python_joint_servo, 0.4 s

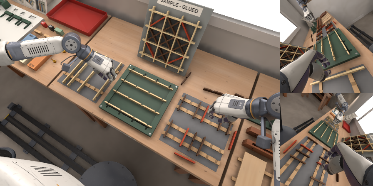R joints 82 58 -75 79 119 -85 -69, 554 -308 138, -1 0 -100, -1 100 0, 7, tips 15 31 124, 16 62 125, 6 44 74, -10 40 66, -21 39 59. L joints 84 58 -92 100 115 -52 -49, 520 180 65, 1 -8 -100, -18 98 -8, 14, tips 15 -32 124, 23 -62 126, 6 -61 125, -10 -40 66, -21 -39 59. Torso joints 656. Camera 262 -197 740, 36 27 -89, 52 -85 -5
right.servo_j([1.430, 1.012, -1.301, 1.379, 2.076, -1.478, -1.211])
right.gripper.move(0.007)
right.move_thumb(0.015, 0.031, 0.124)
right.move_index(0.016, 0.062, 0.125)
right.move_middle(0.006, 0.044, 0.074)
right.move_ring(-0.010, 0.040, 0.066)
right.move_little(-0.021, 0.039, 0.059)
left.servo_j([1.460, 1.005, -1.611, 1.747, 2.016, -0.909, -0.849])
left.gripper.move(0.014)
left.move_thumb(0.015, -0.032, 0.124)
left.move_index(0.023, -0.062, 0.126)
left.move_middle(0.006, -0.061, 0.125)
left.move_ring(-0.010, -0.040, 0.066)
left.move_little(-0.021, -0.039, 0.059)
torso.move(0.656)

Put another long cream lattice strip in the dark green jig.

right.move_thumb(0.015, 0.032, 0.125)
right.move_index(0.015, 0.062, 0.125)
right.move_little(-0.021, 0.039, 0.060)
left.servo_j([1.398, 0.960, -1.562, 1.581, 2.127, -1.061, -1.144])
